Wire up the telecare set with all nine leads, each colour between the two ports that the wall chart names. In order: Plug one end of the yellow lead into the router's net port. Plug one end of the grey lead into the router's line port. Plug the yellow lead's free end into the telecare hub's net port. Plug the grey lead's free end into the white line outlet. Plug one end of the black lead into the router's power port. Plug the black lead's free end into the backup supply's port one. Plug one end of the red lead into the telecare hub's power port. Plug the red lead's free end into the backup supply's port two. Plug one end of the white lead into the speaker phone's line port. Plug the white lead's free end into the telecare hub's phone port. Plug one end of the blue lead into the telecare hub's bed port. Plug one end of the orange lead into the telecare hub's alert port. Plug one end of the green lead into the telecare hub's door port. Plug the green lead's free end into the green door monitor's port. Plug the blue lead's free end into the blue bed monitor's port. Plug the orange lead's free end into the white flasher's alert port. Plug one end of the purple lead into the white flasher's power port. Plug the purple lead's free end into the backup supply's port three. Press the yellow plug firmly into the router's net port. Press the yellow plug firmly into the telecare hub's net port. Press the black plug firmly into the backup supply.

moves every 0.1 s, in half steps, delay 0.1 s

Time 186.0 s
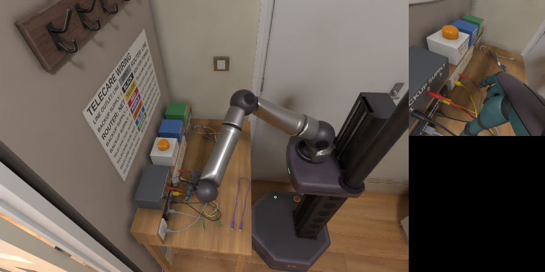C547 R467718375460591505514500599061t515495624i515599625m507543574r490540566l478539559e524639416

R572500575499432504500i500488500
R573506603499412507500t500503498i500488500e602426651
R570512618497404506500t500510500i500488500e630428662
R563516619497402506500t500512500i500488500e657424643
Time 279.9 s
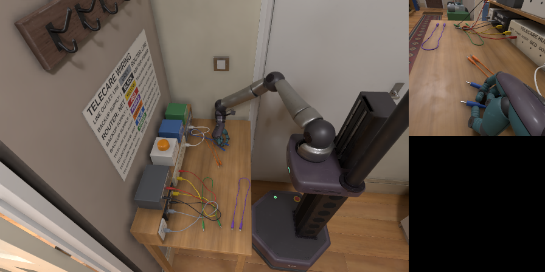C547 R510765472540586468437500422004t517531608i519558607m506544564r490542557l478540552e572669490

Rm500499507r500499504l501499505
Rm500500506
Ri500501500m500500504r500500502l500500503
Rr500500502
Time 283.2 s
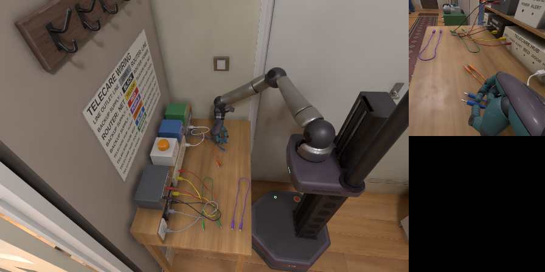C547 R508756469538585464430501428000t518535606i519555608m507544564r490541557l479540552e573663489

R474488475501574501500t501508496i502492495m500501499r500501499
R473494474501576501500t501509495i502491494r500501499l500501499
R473498474500576503500t501511495i502490494r500501499
R473498474500576503500t501512494i502489493
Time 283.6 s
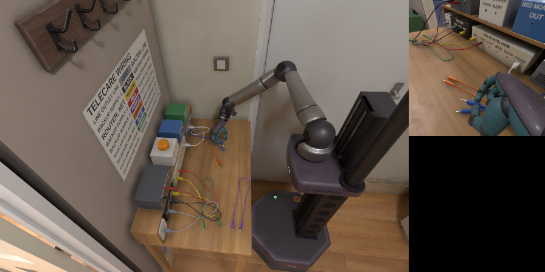C547 R502754465520585452407501463000t518535606i519555608m507545563r490542556l478542551e583656491

R473498474500574503500t501513493i503488492
R473498474500574500500
R471498472500574500500
R471500472500576500500
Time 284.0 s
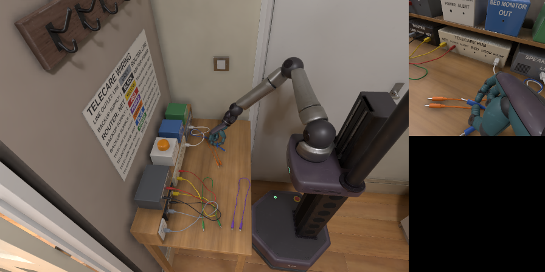C547 R496754461497585448400501506000t518535607i519555608m507545563r490543556l478542551e590652491

R470498471501576501500
R468500472503576500500
R467500471503574500500
R465500470501574499500
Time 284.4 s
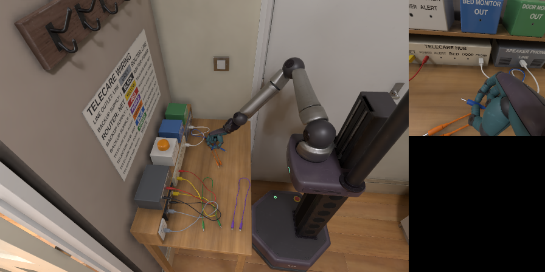C547 R490754457475585454412501548000t518535607i519555608m507545563r490543556l478542551e591652491

R463500470500574500500
R461500468501576501500
R460500467503576500500
R458498465503576500500e385554472
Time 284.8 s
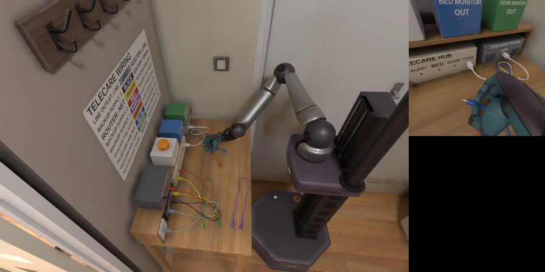C547 R483754452459585469441501581000t518535607i519555608m507545563r490543556l478542551e582659491

R454498467501574499500e376558458
R450502466500574500500
R444504466500574500500
R436512466501568499500
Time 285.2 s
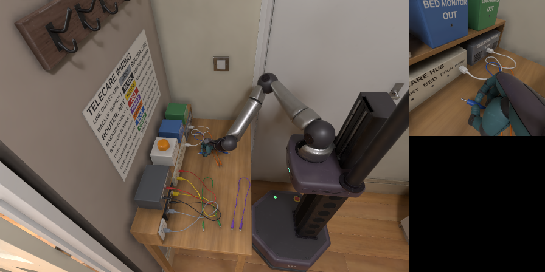C547 R475754448450586489480501598000t518535606i519555608m507545563r490543556l478542551e562668486

R424520466501556499500
R423524473501538499500e408550428
R432520481t500509495i502491494
R453512491t500506497i502494496
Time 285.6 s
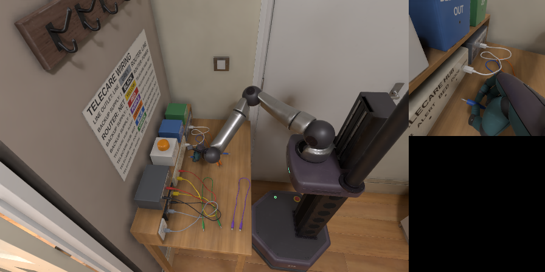C547 R463757444449586505510501599000t518535606i519555608m507545563r490543556l478542551e543677473

R476506496i501494496
hold
R499500501
hold
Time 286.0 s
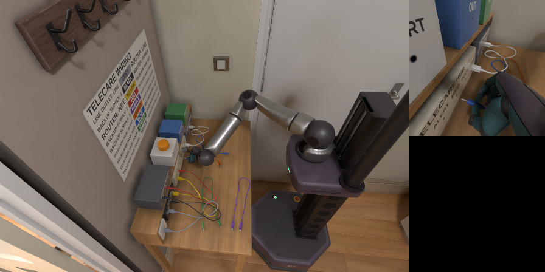C547 R458759443450586506512500599000t518535606i519555608m507545563r490543556l478542551e539679469

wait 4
R501498501
hold
hold
R499496504
R493494507
R490494507
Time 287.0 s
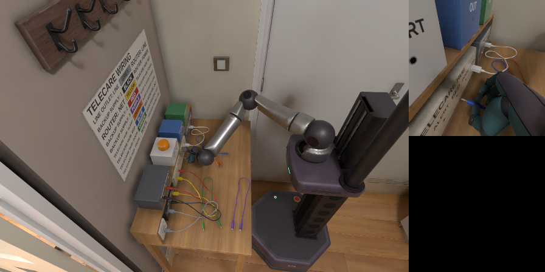C547 R458759444449586506512500599000t518535606i519555608m507545563r490543556l478542551e539679469

R489494503
R490496502
R492496500
R493496502
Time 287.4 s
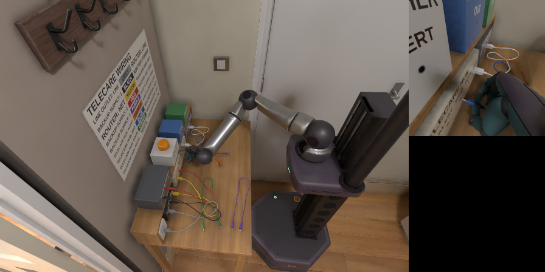C547 R456758444449586506512500599000t518535606i519555608m507545563r490543556l478542551e538679469

R494494500
R496494501
hold
hold
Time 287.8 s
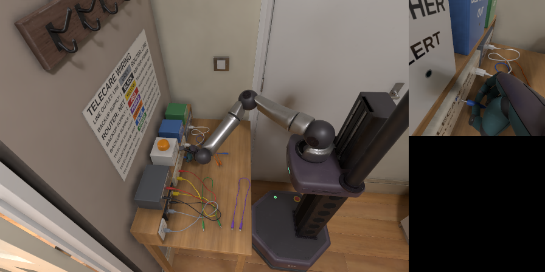C547 R455757445450586506512500599000t517535606i519555608m507545563r490543556l478542551e538679468

Ri501493496
Ri501494496
hold
R499498499t501508496i502492495
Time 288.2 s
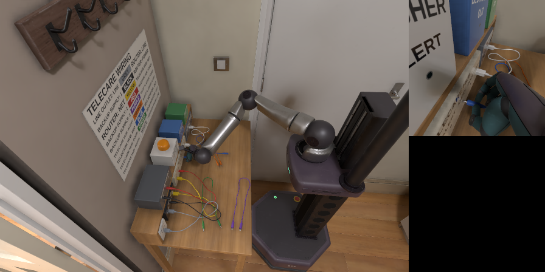C547 R455757445449586506512500599000t517535606i519555608m507545563r490543556l478542551e538678468

R496500499t502509496i502491495
R490500499t502510495i502490494
R487498499t502512494i502488493
R487498499t502514493i502486491
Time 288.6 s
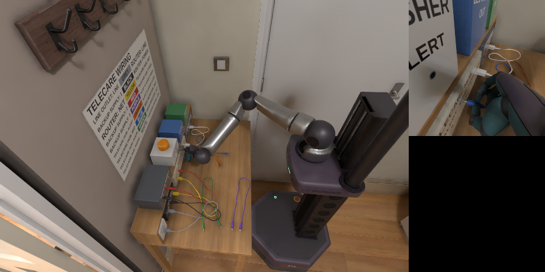C547 R454757445449586506512500599000t517535606i519555608m507545563r490543556l478542551e538679468

R489498497t503516491i504485489
R487498499t503517490i504483488
R483498500t503519488i504481486
R483498500501500501500
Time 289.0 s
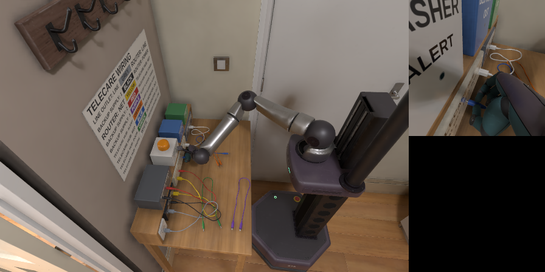C547 R453757444450586506512500599000t516536606i519555609m507545563r490543556l478542551e537679467

Rt505519489
hold
hold
R492498500
hold
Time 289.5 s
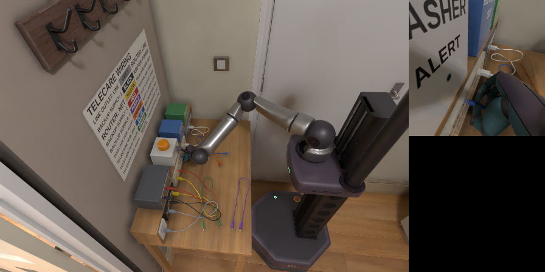C547 R451757445449586506512500599000t516536606i519555609m507545563r490543556l478542551e536679466

R494498500e500508500
R499498499t504514492i503485490
Rt501505498i501494497
Rt500499500i500501500
Rt500497500i500503500
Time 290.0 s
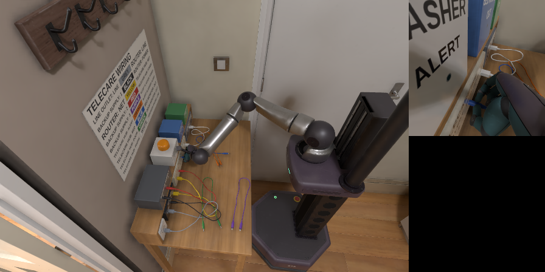C547 R451757445449586506512500599000t516536606i519555609m507545563r490543556l478542551e536680467

Rt500494500i499505500
Rt501492501i499509499m500499505r500499504l500498504
Rt501497500i499506499m500499506r500499503l500499503
Rm500500506r500498507l501498506
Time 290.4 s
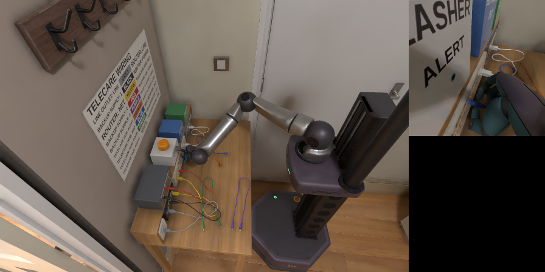C547 R451757444449586506512500599009t516529606i518562608m507544565r490542558l478541553e536680466

R506496500t501502500m499500506r500499504l500500503
R511486500i500499500m499500505l500500503
R523472497m500499504r500500502l500500502
R549462495m500500502r500500502
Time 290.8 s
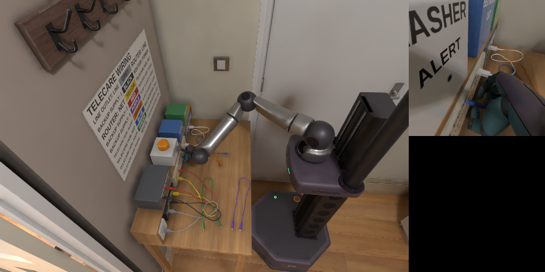C547 R452756444449586506512500599008t517530606i518564608m506544572r490541563l478540557e537679467

R576460493r500500502
R595460491r500500502l501500501e542472540
R597462491m500500501
R582468490
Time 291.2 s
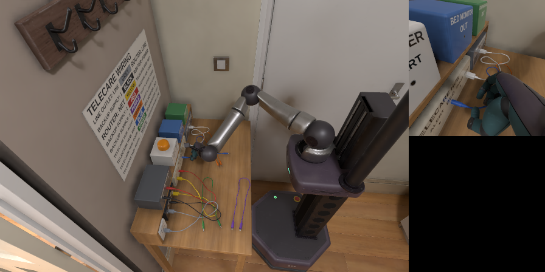C547 R464750443449586506512500599007t517531606i518563608m506543574r490541565l478540559e541674472

R563478492l500499501
R537486494
hold
R507496498
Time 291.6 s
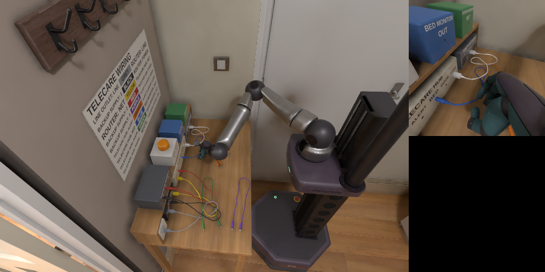C547 R474746442449586506512500599007t517531606i518563608m506543574r490540566l478539560e546671476

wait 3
Rt500499501i499501502
Rt501493508i498509511
Rt501479517i497525517
Rt499465516i497534513
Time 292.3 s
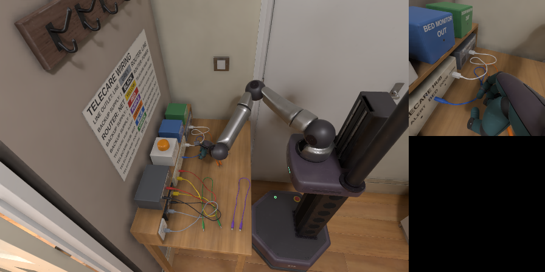C547 R474746442449586506512500599011t518529609i517566612m506543574r490540566l478539560e547670476

Rt498467508i500527505
Rt497478500i501515499
Ri501507498
hold
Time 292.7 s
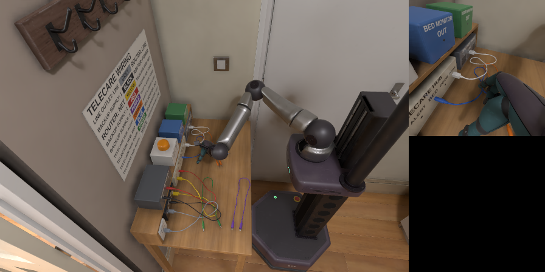C547 R474746442449586506512500599066t516491624i515602625m506543574r490540566l478539560e547670476

hold
hold
R517488500500494500500t500516501i500489502
R534476499500482500500i500488502
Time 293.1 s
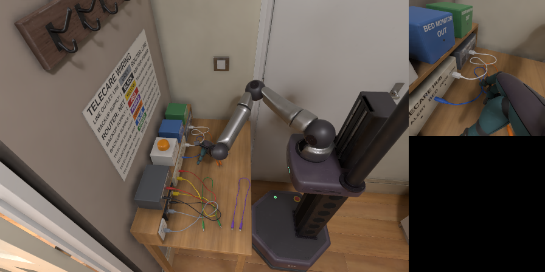C547 R474746442449586506512500599070t515489623i515605624m506543574r490540566l478539560e547670476

R550466503500458500500t500514501i500487501e574458544
R555466509500436500500t500511500i500489500e614444563
R553472512499418499500t500513500i500489500e643440565
R547480512499410499500t500512500i500489500
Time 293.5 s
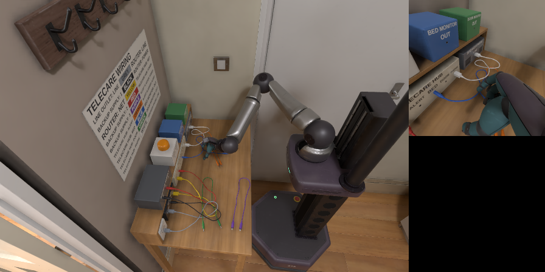C547 R481741442449586493487500599042t515508625i515588626m506543574r490540566l478539560e557664482

R538488512500406500500t500510500i500489500
R531494511500404500500t500509500i500489500
R526498514500404500500t500508500i500488500e618440508
R521502512499404501500t499509500i500487500
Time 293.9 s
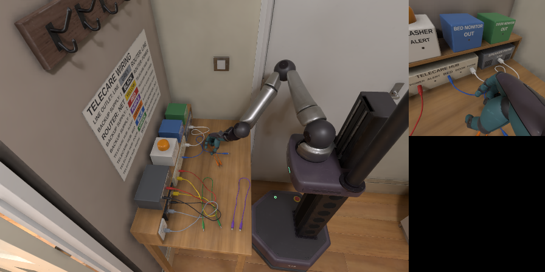C547 R488740443461586469438500578022t515522625i515574626m506543574r490540566l478539560e581654490

R519508512499404501500t500502499i500495499
R516510510499404501500t501515496i502484496m500500498r500500498l501500498
R511516508499406501500t500503499i500495499m500500499r500499500l501500500
R509520505499406501500t501513497i502486496m500500498r500500499l500500498
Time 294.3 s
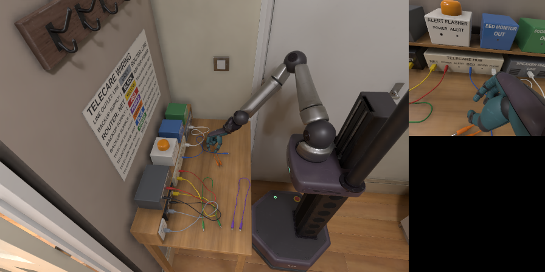C547 R491741444483586453406500534003t516532623i516559624m506543573r490540565l479539559e590642487

R509532503500406500500t499497502i499506502m500500501r500500501l500500501
R510540498500412500500t500503499i500497499m500501500r500501500l500501500
R510550493501432499500t499494502i498509503m500500501r500500501l500500501
R510550490501456499500i499505501m500500501
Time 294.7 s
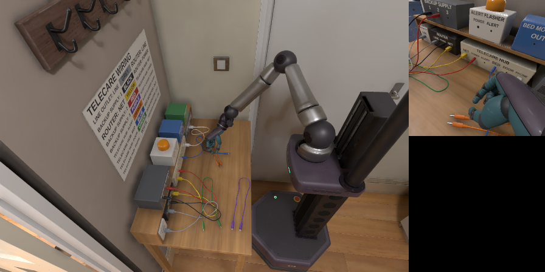C547 R493747444509586450402500482000t515535623i516557624m506544573r490540565l479539559e577638482

R508536489
R504518493500492500500
hold
hold
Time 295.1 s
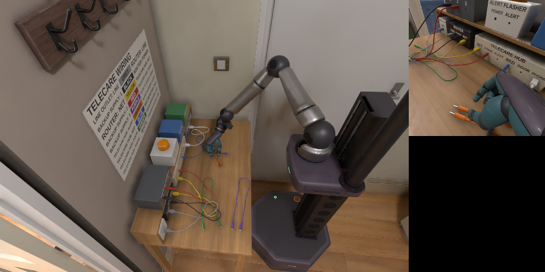C547 R495753443516586452405500468007t515531624i515562625m506544575r490540566l478539559e571644482

hold
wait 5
R505510489t500505500i500496500
R510524479
R511532474t500505500
